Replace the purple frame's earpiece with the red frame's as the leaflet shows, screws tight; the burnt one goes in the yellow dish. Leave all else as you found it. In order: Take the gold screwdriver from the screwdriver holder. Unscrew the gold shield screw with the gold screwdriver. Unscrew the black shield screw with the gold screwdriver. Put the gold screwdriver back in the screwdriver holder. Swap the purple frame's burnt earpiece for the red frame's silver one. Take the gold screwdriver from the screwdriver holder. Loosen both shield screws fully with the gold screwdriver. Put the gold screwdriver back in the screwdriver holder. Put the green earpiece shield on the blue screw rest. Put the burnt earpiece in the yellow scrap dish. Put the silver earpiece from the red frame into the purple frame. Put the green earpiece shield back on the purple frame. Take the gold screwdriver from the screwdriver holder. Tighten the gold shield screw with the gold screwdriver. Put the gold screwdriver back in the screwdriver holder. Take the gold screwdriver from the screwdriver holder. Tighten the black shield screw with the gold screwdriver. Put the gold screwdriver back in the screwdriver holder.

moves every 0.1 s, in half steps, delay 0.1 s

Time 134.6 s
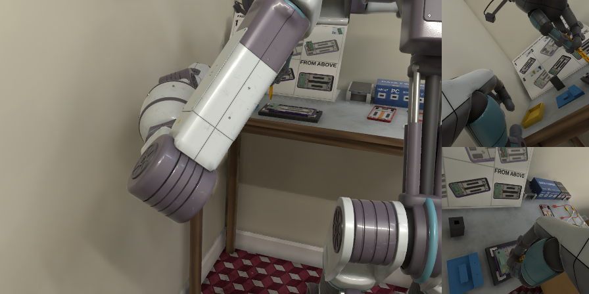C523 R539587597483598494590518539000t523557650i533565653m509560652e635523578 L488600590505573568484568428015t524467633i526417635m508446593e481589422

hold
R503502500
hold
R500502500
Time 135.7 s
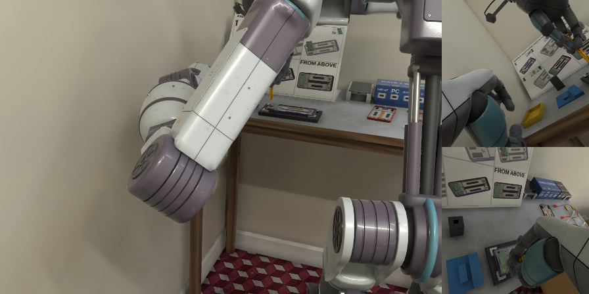C523 R539588596483598494590518539000t523557650i533565653m509560652e635524578 L488600590505573568484568429015t524467633i526417635m508446593e481589422

R497502500
hold
hold
hold
R500502500502492501500
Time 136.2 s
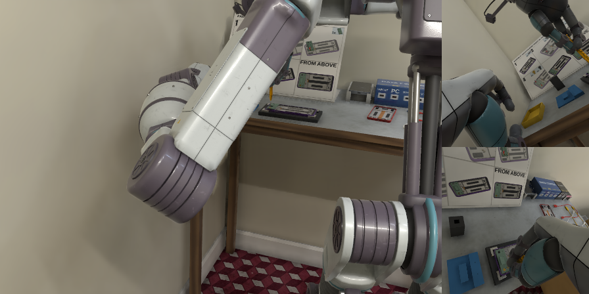C523 R539588596483598494590518539000t523557650i533565653m509560652e634524578 L488600590505573568484568429015t524467633i526417635m508446593e481589422

R500502500502482501500
R501502498500478500500e512482504
R501502498500476500500
R501500498500474500500
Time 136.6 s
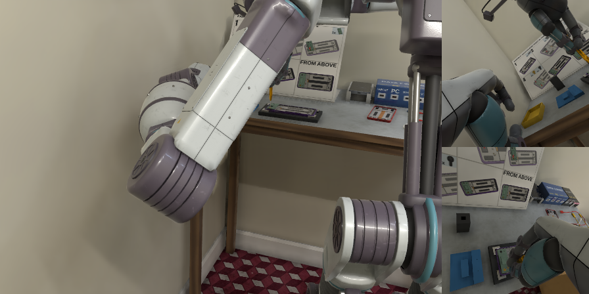C523 R539588596484598492583518552000t523557650i533565653m508560652e636521578 L488600590505573568484568429015t524467633i526417635m508446593e481589422

R501500498500474500500
R503500500500472500500
R501500498499470502500
R501500498499470502500
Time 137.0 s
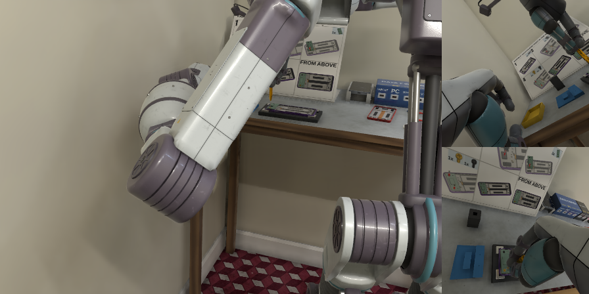C523 R539588596486598489572518567000t523557650i533565653m508560652e639519579 L488600590505573568484568429015t524467633i526417635m508446593e481589422

R503500500500472500500
R503500500500470500500e522502500
R501500498500468500500e526518498
R502502497500468500500
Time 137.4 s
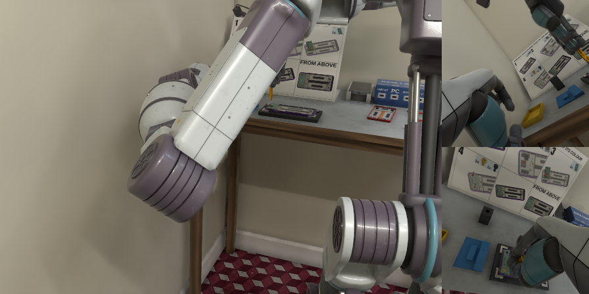C523 R539588595489598486555518581000t523557650i533565653m508560652e643518579 L488600590505573568484568429015t524467633i526417635m508446593e481589422

R504500498500468503500
R501500498500468503500e528514498
R503500500500468500500e528530495
R502502497500468500500
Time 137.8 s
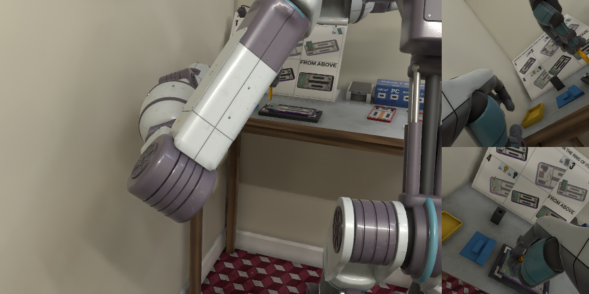C523 R540588595493598484534518592000t523557650i533565653m508560652e649520579 L488600590505573568484568428015t524467633i526417635m508446593e481589422

R501502498500468500500
R502500501499470502500
R502500501499470502500
R503500500499468502500
